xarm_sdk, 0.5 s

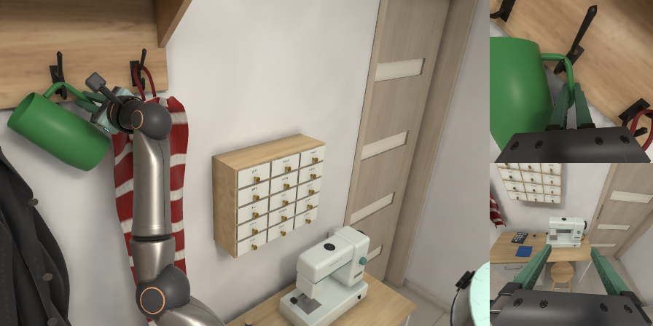R 394 -295 1316, 74 52 -43, 59 -81 4, 80. L 393 705 1684, 52 85 1, 61 -39 69, 11. Camera -251 285 1846, 91 11 -40, 13 -99 2
right.set_servo_cartesian([394.2, -294.9, 1315.5, 174.8, -64.4, 40.7])
right.set_gripper_position(850)
left.set_servo_cartesian([393.0, 704.9, 1683.6, 88.8, -46.4, 149.3])
left.set_gripper_position(118)

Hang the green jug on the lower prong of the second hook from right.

right.set_servo_cartesian([394.2, -295.2, 1315.6, 174.8, -64.4, 40.7])
left.set_servo_cartesian([394.9, 704.7, 1677.0, 86.3, -44.4, 149.3])
left.set_gripper_position(3)
